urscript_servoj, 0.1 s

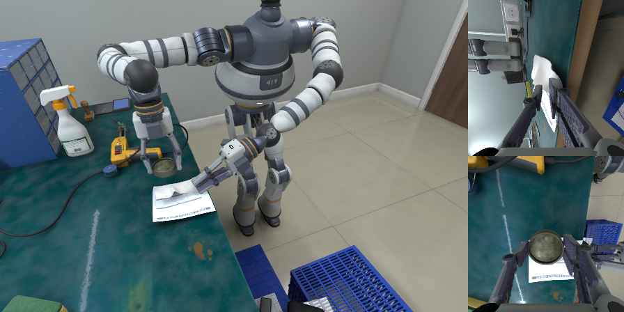R joints 154 89 51 109 -89 -92 22, 342 -446 74, 5 0 -100, 4 100 0, 60. L joints 97 -23 64 53 -130 5 131, 395 -367 23, 13 -93 -34, -5 33 -94, 13. Torso joints 395. Camera 909 -444 480, -76 26 -59, 35 94 -4
servoj([2.6821, 1.5496, 0.8894, 1.9023, -1.5475, -1.6035, 0.3833]) # right
rq_move(127) # right
servoj([1.6930, -0.3966, 1.1226, 0.9334, -2.2635, 0.0893, 2.2905]) # left
rq_move(227) # left
set_torso([0.395])

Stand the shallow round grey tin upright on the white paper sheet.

servoj([2.6455, 1.5172, 0.8579, 1.8820, -1.5503, -1.5320, 0.3872]) # right
rq_move(147) # right
servoj([1.6941, -0.3989, 1.1177, 0.9302, -2.2621, 0.0903, 2.2937]) # left
rq_move(226) # left
